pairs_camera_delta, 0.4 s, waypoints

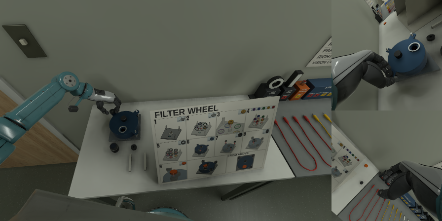R 507 -35 377, 0 61 79, -21 -77 60, 34, tips 15 22 125, 24 72 125, 6 71 125. L -252 2 698, -1 62 78, -91 31 -26, 24, tips 15 -28 124, 24 -67 125, 6 -67 125. Base. Head 10 52. Camera 619, 0 -61 -79

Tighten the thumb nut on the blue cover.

R: position x=+0 y=+0 z=+0 rotation rx=+0.0 ry=+0.1 rz=+0.0 thumb thumb_x=+0 thumb_y=+0 thumb_z=+0 index index_x=+0 index_y=+0 index_z=+0 middle middle_x=+0 middle_y=+0 middle_z=+0 | L: position x=+2 y=+0 z=+0 rotation rx=+0.2 ry=-26.9 rz=-34.6 grip=+1 thumb thumb_x=+0 thumb_y=+0 thumb_z=+0 index index_x=+0 index_y=+0 index_z=+0 middle middle_x=+0 middle_y=-1 middle_z=+0 | base forward=+0 left=+0 turn_left=+0.0
